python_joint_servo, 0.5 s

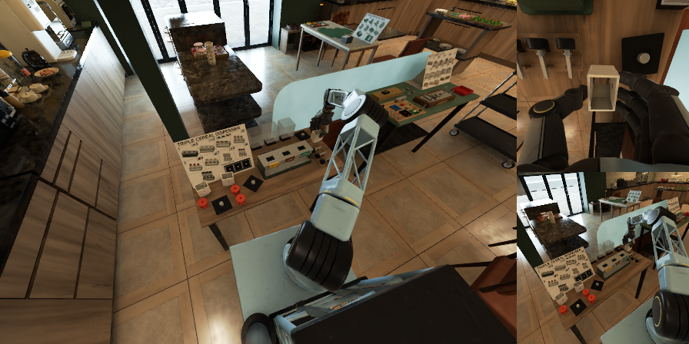R joints 47 72 30 51 -31 62 -26, 811 -521 111, 4 0 -100, 100 7 4, 44, tips 0 -35 176, 30 32 178, 0 32 178, -30 32 178. Torso joints 554. Base. Camera 11 181 937, 57 -18 -80, -30 -96 0
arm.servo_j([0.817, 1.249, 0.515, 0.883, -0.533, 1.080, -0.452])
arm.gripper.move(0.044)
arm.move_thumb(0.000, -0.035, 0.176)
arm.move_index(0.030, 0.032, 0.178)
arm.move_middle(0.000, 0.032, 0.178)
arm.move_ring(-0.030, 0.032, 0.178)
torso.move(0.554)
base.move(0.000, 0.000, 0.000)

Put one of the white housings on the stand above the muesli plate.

arm.servo_j([0.833, 1.168, 0.514, 1.008, -0.525, 1.045, -0.415])
arm.gripper.move(0.029)
arm.move_thumb(0.000, -0.011, 0.168)
arm.move_index(0.030, 0.018, 0.174)
arm.move_middle(0.000, 0.018, 0.174)
arm.move_ring(-0.030, 0.019, 0.174)
base.move(0.000, 0.000, 0.001)
